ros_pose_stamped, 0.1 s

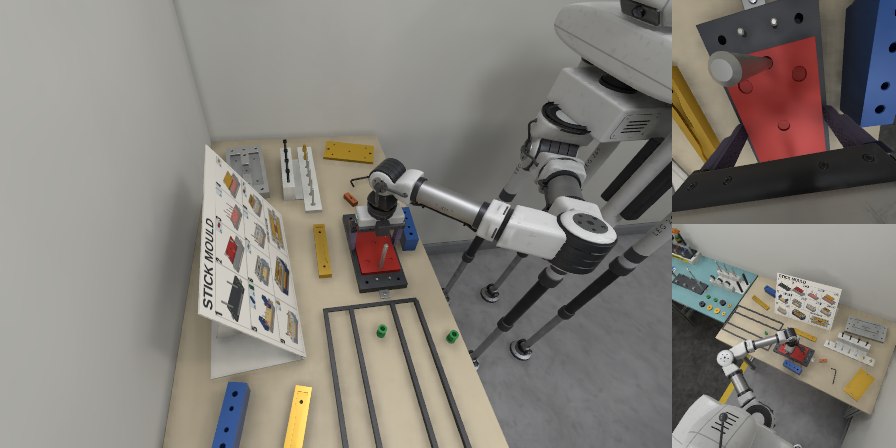R 696 76 894, 0 0 -100, -100 1 0, 105. Base. Camera 924 589 1564, -15 -65 -74, -98 17 5
pose: {position: {x: 0.6957, y: 0.0756, z: 0.8942}, orientation: {x: -0.702, y: 0.712, z: 0.001, w: 0.000}}
gripper: {position: 0.1053}
base: {forward: 0.0000, left: 0.0000, turn_left: 0.000}

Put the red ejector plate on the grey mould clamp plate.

gripper: {position: 0.1100}
base: {forward: -0.0001, left: -0.0002, turn_left: 0.000}
